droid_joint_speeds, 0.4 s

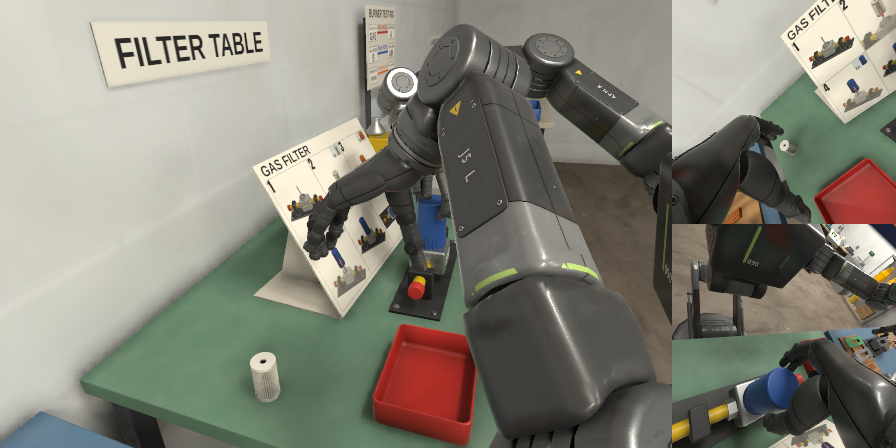R joints 137 27 -125 78 -18 88 82, 465 -115 153, -1 -1 -100, -70 71 0, 67, tips 15 6 124, 24 88 125, 6 88 126, -10 40 66, -22 39 60. L joints 112 51 -62 113 81 -101 53, 479 209 220, 0 0 -100, -100 9 0, 96, tips 15 12 123, 21 -106 124, 4 -106 125, -13 -107 122, -28 -104 102. Torso joints 180. Base. Camera 337 622 459, 37 -83 -42, -92 -38 -5

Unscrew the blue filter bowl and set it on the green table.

[0.38, 0.51, -0.12, 0.85, -0.52, -1.30, 1.99, 0.30, 0.000, 0.000, 0.000, 0.000, 0.000, 0.000, 0.000, 0.000, 0.000, 0.000, 0.000, 0.000, 0.000, 0.000, 0.000, 0.00, 0.00, 0.00, 0.00, 0.00, 0.00, 0.00, 0.00, 0.000, 0.000, 0.000, 0.000, 0.000, 0.000, 0.000, 0.000, 0.000, 0.000, 0.000, 0.000, 0.000, 0.000, 0.000, 0.000, 0.000, 0.000, 0.000]
